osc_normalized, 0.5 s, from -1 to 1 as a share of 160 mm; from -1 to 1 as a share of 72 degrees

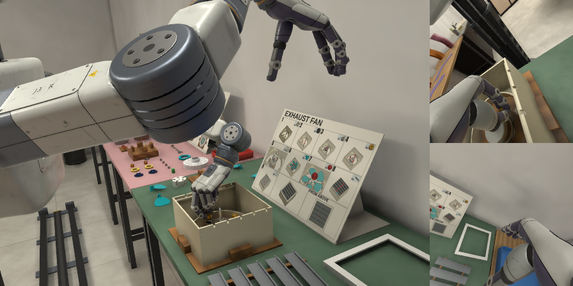R 623 -121 1260, 0 0 -100, 100 0 0, 96, tips 15 -12 123, 21 106 124, 4 106 125, -13 107 122, -28 104 102. L 456 158 865, 0 -7 -100, 92 39 -3, 1, tips 18 -39 124, 23 -48 124, 6 -62 125, -10 -43 57, -22 -41 52. Base. Camera 353 -763 1346, 14 95 -29, 98 -17 -8

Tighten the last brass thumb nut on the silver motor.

[0.000, 0.000, 0.000, 0.000, 0.000, 0.000, -1.00, 0.000, 0.000, 0.000, 0.000, 0.000, 0.000, 0.000, 0.000, 0.000, 0.000, 0.000, 0.000, 0.000, 0.000, 0.000, 0.001, 0.003, 0.001, -0.060, -0.077, -0.675, 1.00, 0.000, 0.000, 0.000, 0.000, 0.000, 0.000, 0.000, 0.000, 0.000, 0.000, 0.000, 0.000, 0.000, 0.000, 0.000, 0.000, 0.000, 0.000]
